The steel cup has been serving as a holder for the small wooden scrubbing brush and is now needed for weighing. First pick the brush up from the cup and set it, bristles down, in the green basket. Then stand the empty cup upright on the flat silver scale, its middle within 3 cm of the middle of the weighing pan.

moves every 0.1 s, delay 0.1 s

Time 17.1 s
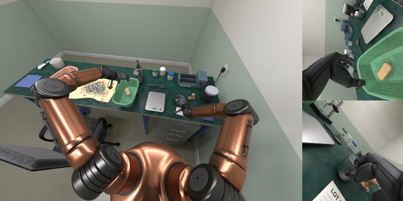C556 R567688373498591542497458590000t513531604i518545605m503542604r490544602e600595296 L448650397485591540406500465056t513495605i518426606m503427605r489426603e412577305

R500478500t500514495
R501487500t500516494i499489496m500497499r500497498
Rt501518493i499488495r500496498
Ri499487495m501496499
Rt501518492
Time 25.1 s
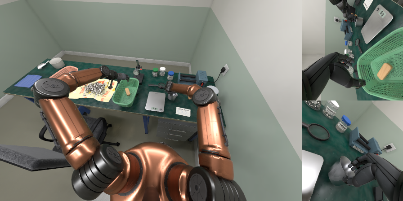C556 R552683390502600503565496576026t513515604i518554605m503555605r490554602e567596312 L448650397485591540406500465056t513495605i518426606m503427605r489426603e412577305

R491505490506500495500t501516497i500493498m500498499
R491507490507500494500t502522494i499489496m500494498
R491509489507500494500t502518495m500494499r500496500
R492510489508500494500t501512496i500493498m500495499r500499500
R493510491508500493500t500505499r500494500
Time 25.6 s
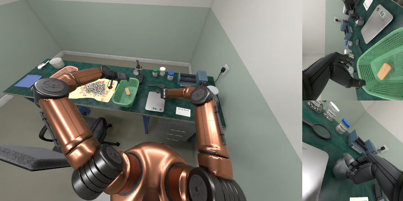C556 R548687386512598514564482575002t514534601i517546603m503551603r489552603e562596313 L448650397485591540406500465056t513495605i518426606m503427605r489426603e412577305

R493510493508500493500t500505499i500494499m500498500r500497499
R494511494507500493500m500498500
R495511495507500494500t499502500i500497500m500499501r500498499
R497510495506500495500t499500501i500498500m500500501r500499500
R498507497505501496500t499499501m500500501r500501500
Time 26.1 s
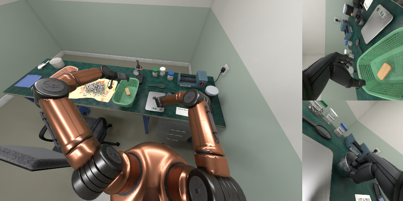C556 R545692383523593528560464571002t514532602i517546604m503548604r489550602e555602314 L448650397485591540406500465056t513495605i518426606m503427605r489426603e412577305

R499504498
R499501499501500499500t499500500i500498500
R500500500t500499500i500499500
Rt500498501
Rt500501500
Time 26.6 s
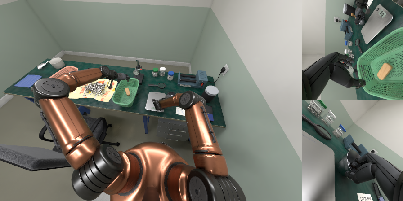C556 R545693382526591531560459569004t513530603i517545605m503548604r489551602e554604314 L448650397485591540406500465056t513495605i518426606m503427605r489426603e412577305

Rt500507498i500496499m500498500r500499500
Rt501514495i499492497m500496499r500498499
Rt502517493i499490496m500495498
Ri499489495m500495498r500497499
R500496500499499500500i500488495
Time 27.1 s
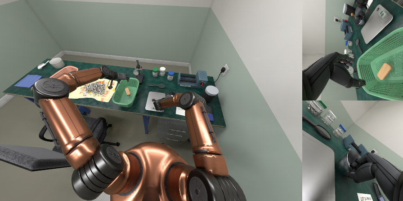C556 R545694382526591531560459569000t513533603i517544605m503545604r489550602e554604314 L448650397485591540406500465056t513495605i518426606m503427605r489426603e412577305

R500492500498499501500
R500486500496498503500t501515494i499487495
R501481500494496505500
R502479500493496506500
R501481500494496505500i502485493m501496498
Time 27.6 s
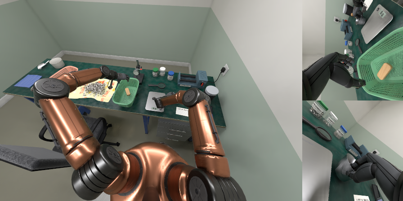C556 R545686382519595524558469575000t513533603i514544605m503544604r489548601e559595313 L448650397485591540406500465056t513495605i518426606m503427605r489426603e412577305

R501489500496498503500
R500496500
hold
hold
R492493499501495499500
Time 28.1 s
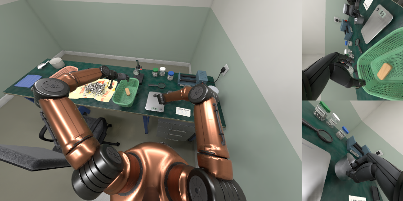C556 R545683382516596521558474577000t513533603i517544605m504544604r489549601e561591313 L448650397485591540406500465056t513495605i518426606m503427605r489426603e412577305

R484488498502491498500
R478490497503488497500
R476495497504486497500e497497500
R475499496504485497500
R475500496504485497500
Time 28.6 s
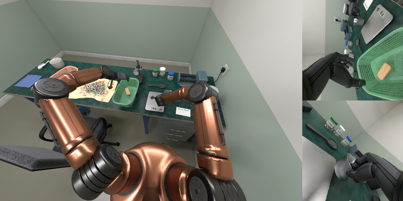C556 R535680381515595529540468586000t513533603i517544605m504544604r489549601e559589313 L448650397485591540406500465056t513495605i518426606m503427605r489426603e412577305

R474500496504484497500
R474501496504485498500
R470505495503487498500
R469509495503489499500
R477513497502494499500
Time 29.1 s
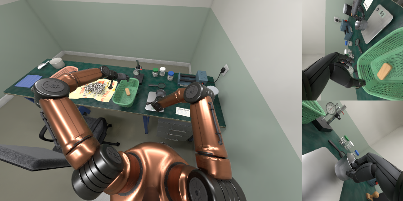C556 R517682379510592539512460591000t513533603i517544605m504544604r489549601e553591313 L448650397485591540406500465056t513495605i518426606m503427605r489426603e412577305

R487515498501498500500
R495514498
R498512498
R500507499
Rt500514494m500497499r501498499
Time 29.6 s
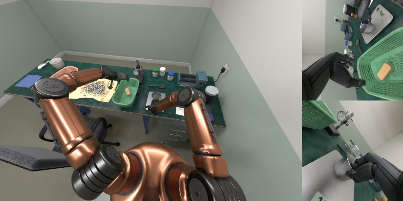C556 R514688379509591541511459590000t513533603i517544605m504544604r489549601e549597314 L448650397485591540406500465056t513495605i518426606m503427605r489426603e412577305

hold
hold
R500502499t500507498i500492497m500498500r500499500
R500501499t501500500i500499500m500500499r499500500
Rt500498500i500502500m500502500r499502500
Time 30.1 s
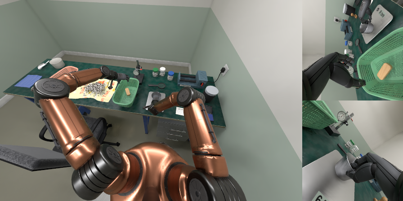C556 R514688378509591540511459590000t513533603i517544605m504544604r490549601e549596314 L448650397485591540406500465056t513495605i518426606m503427605r489426603e412577305

Rt500496500i500504500m500504500r500505500
Rt499489500i500514499m500512500r500511500
R501498500t499482501i500517499m500516501r500516501
R501490500t500487501i500516500m500514501r500510501
R501481499i500508500m500509501e506486499
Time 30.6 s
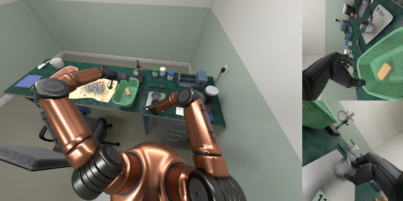C556 R514687378509591540511459591031t513517604i517561605m504560605r489564602e550595314 L448650397485591540406500465056t513495605i518426606m503427605r489426603e412577305

R501469499e509475497
R503460498t500496500i500503500m500505500r500504500e510467495
R508457490t500491500i500508500m500509500r500508500e514461492
R515458481t500495500i500505500m500505500r500505500e520458488
R521463474t500486500i500513500m500513500r500513500
